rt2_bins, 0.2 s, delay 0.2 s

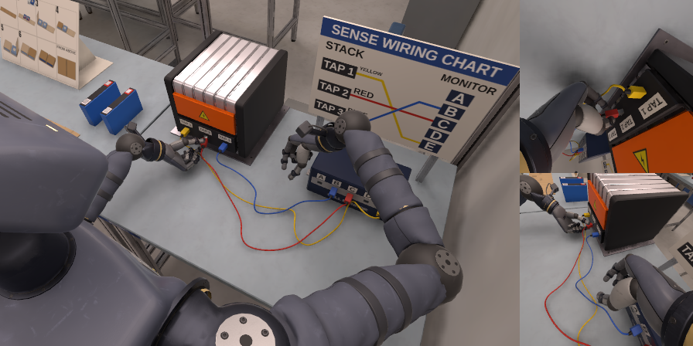R 533 -96 1005, -42 15 -89, 63 75 -17, 13, tips 15 27 124, 15 67 126, 6 43 74, -10 40 66, -21 39 60. L 568 205 910, 85 -53 -1, 5 6 100, 3, tips 15 -33 124, 16 -57 125, 6 -45 63, -10 -43 56, -22 -42 51. Base. Camera 35 -267 1692, 53 27 -80, 46 -89 1

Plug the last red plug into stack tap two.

0 128 128 128 128 128 128 220 128 128 128 128 128 128 128 128 128 128 128 128 128 128 128 129 131 129 124 135 137 255 128 128 128 128 128 128 128 128 128 128 128 128 128 128 128 128 128 128
